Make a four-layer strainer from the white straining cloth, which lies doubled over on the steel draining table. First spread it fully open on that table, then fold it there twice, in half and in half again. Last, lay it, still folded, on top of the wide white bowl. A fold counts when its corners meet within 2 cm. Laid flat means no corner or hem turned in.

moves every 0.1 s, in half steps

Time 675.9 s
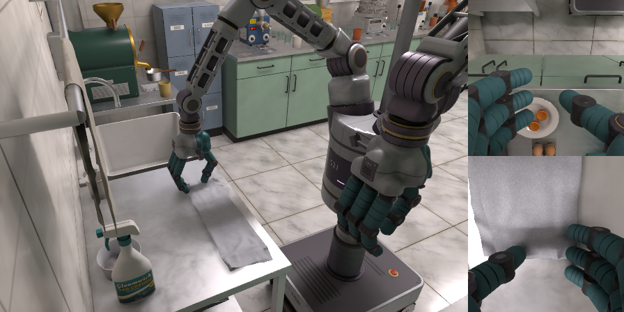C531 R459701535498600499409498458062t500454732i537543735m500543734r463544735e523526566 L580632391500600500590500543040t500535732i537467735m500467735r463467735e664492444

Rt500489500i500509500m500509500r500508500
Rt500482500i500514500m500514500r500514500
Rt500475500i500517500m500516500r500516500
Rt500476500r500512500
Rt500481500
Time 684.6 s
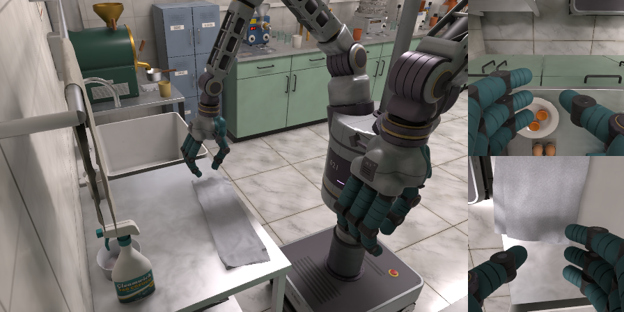C531 R471688545489599496410489458057t500456732i537541735m500541734r463540735e535509576 L580632391500600500590500543040t500535732i537467735m500467735r463467735e664492444

R501480498
L502496504
R500498503
hold
hold
hold
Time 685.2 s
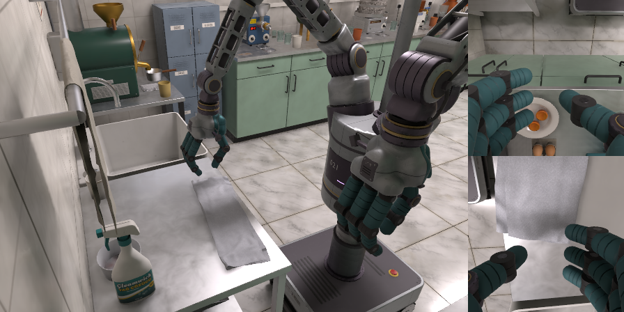C531 R471687545490599496410489458057t500456732i537541735m500541734r463540735e536508576 L580632391500600500590500543040t500535732i537467735m500467735r463467735e664492444

R506508500490498494500e475516532
R508520497479498487500e456530565
R507526498475498486500e449538580
R505522497476500487500
R505518497482500493500
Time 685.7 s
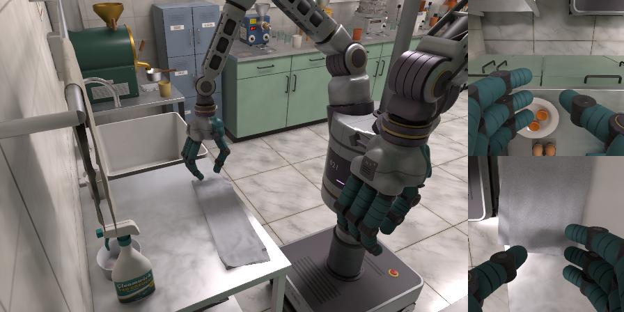C531 R472692543500598482410492458057t500456732i537541735m500541734r463540735e529513588 L580632391500600500590500543040t500535732i537467735m500467735r463467735e664492444

R504516498488500495500
R503516500
R502514501
R503512503 L502496501
R503510503
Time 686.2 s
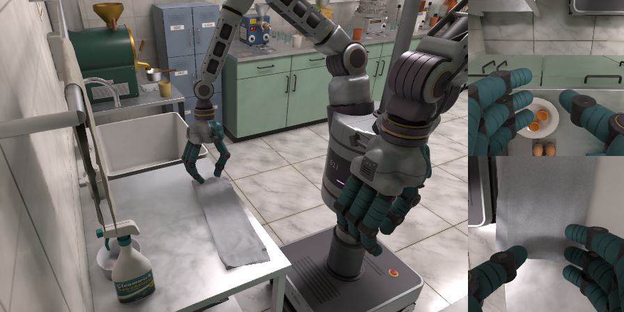C531 R473697543501598478410492458057t500456732i537541735m500541734r463540735e524518593 L580632391500600500591500543040t500535732i537467735m500467735r463467735e664492444

hold
hold
hold
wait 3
R500498500
hold
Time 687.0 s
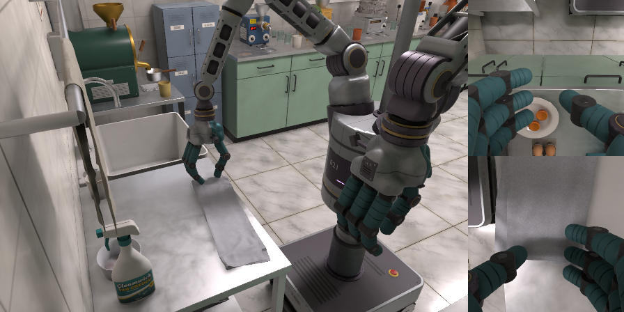C531 R472698543501598478410492458057t500456732i537541735m500541734r463540735e524518593 L580632391500600500590500543040t500535732i537467735m500467735r463467735e664492444

hold
R502498501
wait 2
R500502503
R500506503
R502508501
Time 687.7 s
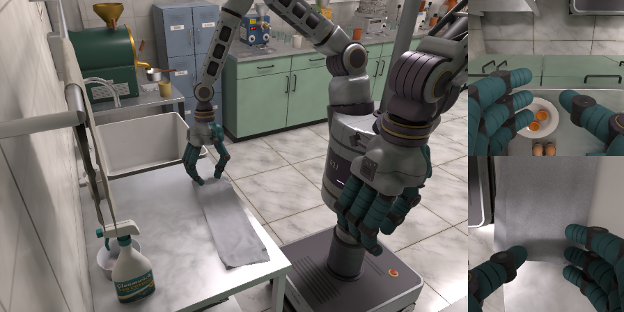C531 R472699543501598478410492458057t500456732i537541735m500541734r463540735e523519593 L580632391500600500590500543040t500535732i537467735m500467735r463467735e664492444

R502506501
R502506501
R500508503
hold
hold
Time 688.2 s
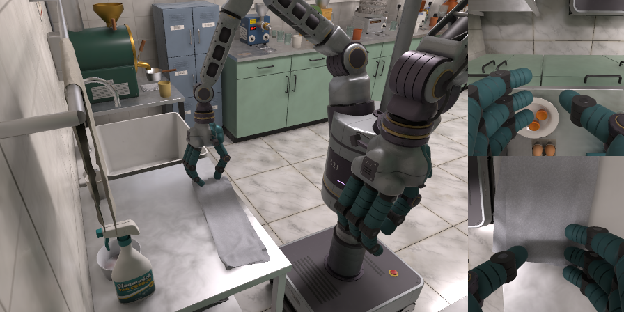C531 R472700543501598478410492458056t500456732i537541735m500541734r463540734e522520592 L580632391500600500590500543040t500535732i537467735m500467735r463467735e664492444

hold
hold
R500506503498500499500
R500506503500500497500r500501501
R500506503500500497500
R503506503500500497500
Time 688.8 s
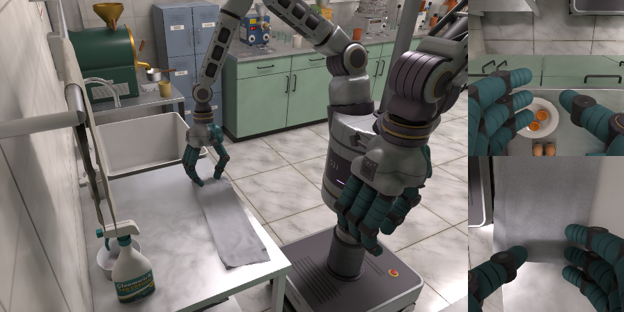C531 R472700542502598479410493458057t500456732i537541735m500541734r463539734e522521591 L580632391500600500590500543040t500535732i537467735m500467735r463467735e664492444

hold
R502506504500500497500r500503502
hold
Rt500501500
Rr500504502
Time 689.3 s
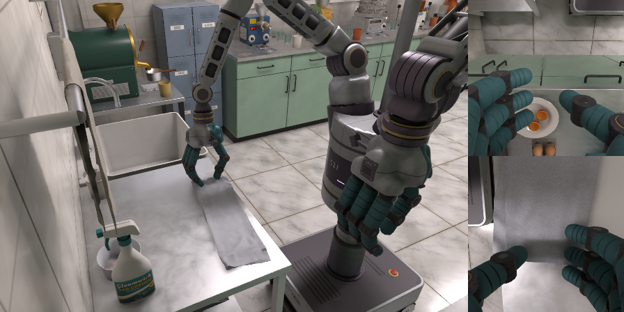C531 R472700542502598479410493458056t500457732i537541735m500541734r463539734e522521591 L580632391500600500590500543040t500535732i537467735m500467735r463467735e664492444

R505506504
R506506505t500498500i500502500m500502500r500507502
R508506507
R508506507t500497500i500502500r500508502
R506506505t500496500i500502500m500502500r500508502
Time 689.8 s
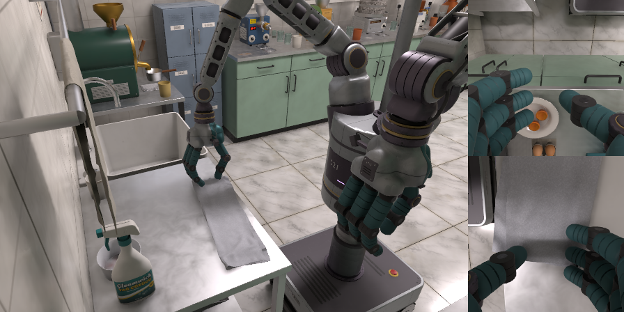C531 R473700543502598479410493458059t500455732i537543735m500543734r463543734e523520591 L580632391500600500590500543040t500535732i537467735m500467735r463467735e664492444

R506506505t500495500i500502500m500502500r500508502
R506506505t500494500i500503500m500503500r500509501
R506506505t500495500i500503500r500509501
Rt500494500i500503500m500503500r500510501
R505506504t500494500i500503499m500503500r500510501
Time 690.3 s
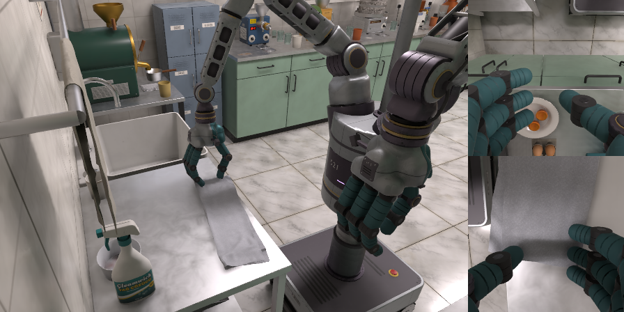C531 R474700543502598479410493458069t500449732i537546735m500546734r463548734e523520592 L580632391500600500590500543040t500535732i537467735m500467735r463467735e664492444

R506506505t500494500i500503499m500503500r500511501
R506506505500500494500t500494500i500504500m500504500r500511501
Rt500495500r500510501
R502506504500500497500t500496501r500508502
R500506503t500499500i500499500m500499500r500506501
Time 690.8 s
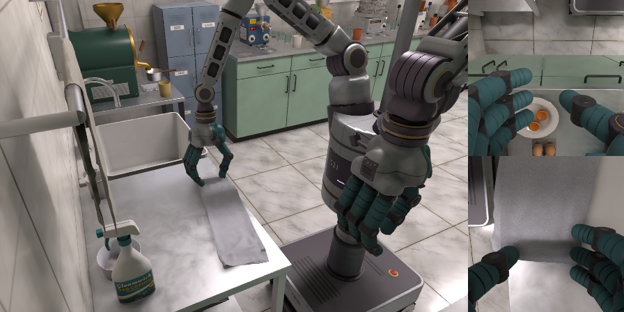C531 R475700544503598480409494458079t500443732i537550735m500550734r463553734e523520591 L580632391500600500590500543040t500535732i537467735m500467735r463467735e664492444

Rt500505500i500497500m500497500r500500501
Rt500509499i500495499m500495499r500496500
Rt500511499i500495499m500495499r500495500
Ri500496499m500496499r500494500
Ri500497500m500497500
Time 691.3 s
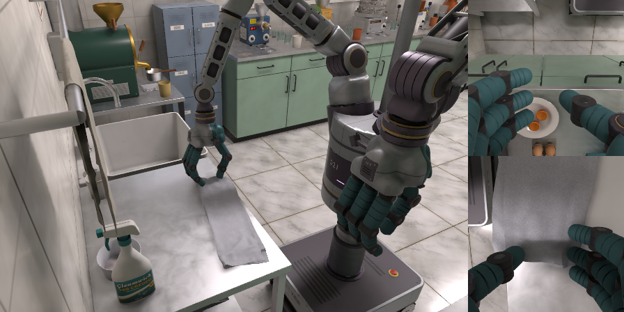C531 R474700544503598480410494458064t500453731i537545734m500545734r463551734e523520591 L580632391500600500590500543040t500535732i537467735m500467735r463467735e664492444

Rt500501500
hold
Rt500499501
hold
Rt500498501m500500501r500496501
R507498504
R507490504
R505484504i500500501m500499500
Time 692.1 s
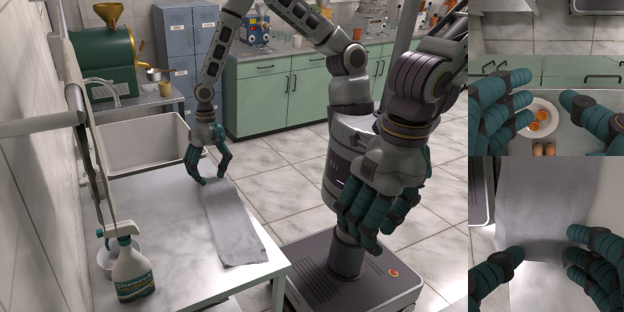C531 R475699544504598480410495458064t500452732i537543734m500544735r463547735e523519592 L580632391500600500590500543040t500535732i537467735m500467735r463467735e664492444

R500478503r500498500
R500476506t500498500i500504500m500503500r500500499
R502474507t500494500i500507500m500508500r500504500
R502474510t500495500i500507500m500507500
R502476510
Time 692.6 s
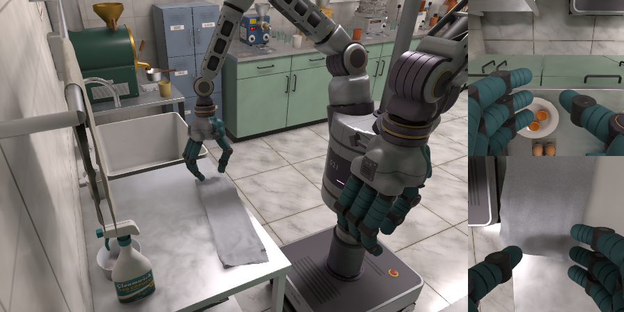C531 R475693545504598480409495458074t500448732i537550735m500550735r463550735e526516593 L580632391500600500590500543040t500535732i537467735m500467735r463467735e664492444

R502484510
R502492504r500501500
hold
R502498501
hold
hold
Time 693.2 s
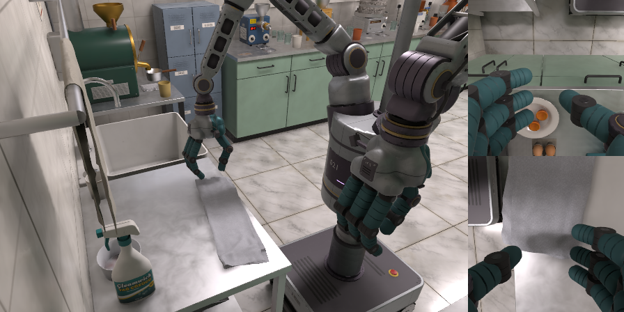C531 R475692546504598480409495458075t500447732i537551735m500550735r463551735e527515594 L580632391500600500591500543040t500535732i537467735m500467735r463467735e664492444

R500498500499500502500t500505500i500495500m500495500r500495500
R500498497t500510500i500489500m500489500r500489500
R503498497499500502500t500512500i500488500m500488500r500488500
R503498497t500512500i500488500m500488500r500488500
R503500497499500502500t500512500i500488500m500488500r500488500
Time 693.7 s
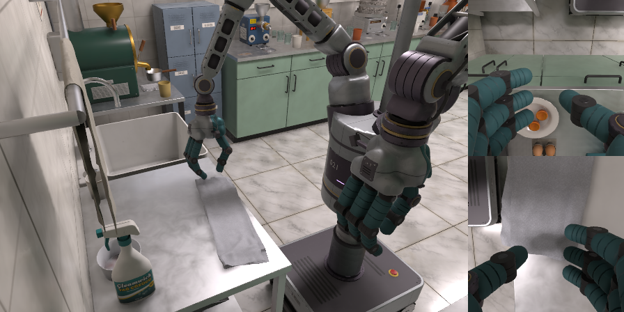C531 R475692545503598479409494458052t500458732i537539735m500538735r463539735e527515594 L580632391500600500590500543040t500535732i537467735m500467735r463467735e664492444

R500500497t500501500i500499500m500499500r500499500
R500500497499500502500t500503499i500498499m500498499r500498499
R500500497t500502500i500498500m500497500r500498500
R501502498499500502500t500504500i500495500r500495500
R501502498t500504500m500496500
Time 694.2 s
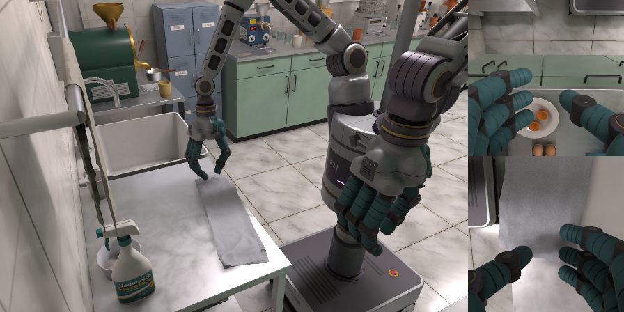C531 R475693543503598478410493458039t500465731i537532734m500531735r463532734e526515594 L580632391500600500590500543040t500535732i537467735m500467735r463467735e664492444

R503502500499500502500t500504500i500497500m500497500r500497500
R502502501
R502504501t500501500m500499500
R500504500t500501500i500499500m500499500r500499500
R500504500t500505498i500497499m500497499r500497499
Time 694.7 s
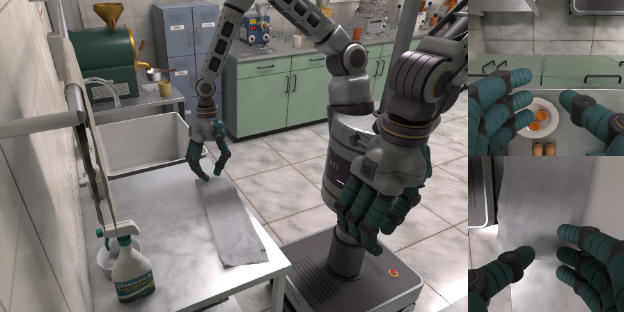C531 R475695543502597478410492458033t500468731i537529734m500529734r463529734e526516594 L580632391500600500590500543040t500535732i537467735m500467735r463467735e664492444

R502506501t500501500i500499500m500499500r500499500
R503508503i500501500m500501500r500500501
R503510503i500501501r500501501
Rt500499501
R500500503
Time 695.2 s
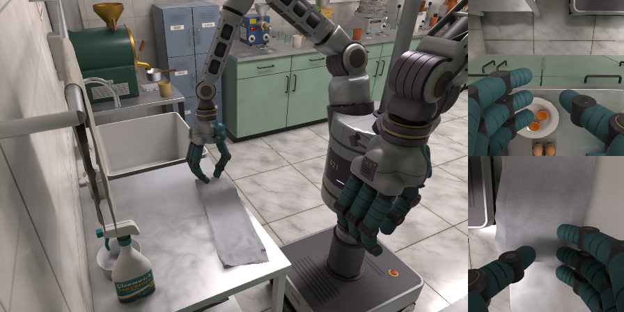C531 R475697543502597478410492458032t500469731i537529735m500529734r463529735e524518594 L580632391500600500590500543040t500535732i537467735m500467735r463467735e664492444

hold
hold
R502502501
R502506501500502503500
R502510501
